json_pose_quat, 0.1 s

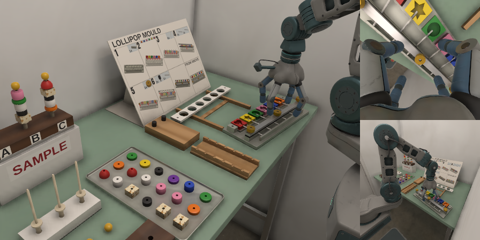R 446 -207 931, 0 0 -100, -11 -99 0, 99, tips 0 -56 157, 61 0 158, 0 62 158, -62 0 158. Base. Camera 143 758 1434, 51 -68 -52, -79 -62 4
{"arm": {"position": [0.446, -0.207, 0.931], "rotation": [0.001, -0.999, 0.053, 0.001], "gripper": 0.099, "thumb": [0.000, -0.056, 0.157], "index": [0.061, 0.000, 0.158], "middle": [0.000, 0.062, 0.158], "ring": [-0.062, 0.000, 0.158]}, "base": [0.000, 0.000, 0.000]}

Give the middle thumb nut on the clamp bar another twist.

{"arm": {"gripper": 0.078, "thumb": [0.000, -0.044, 0.157], "index": [0.049, 0.000, 0.158], "middle": [0.000, 0.050, 0.158], "ring": [-0.050, 0.000, 0.158]}}
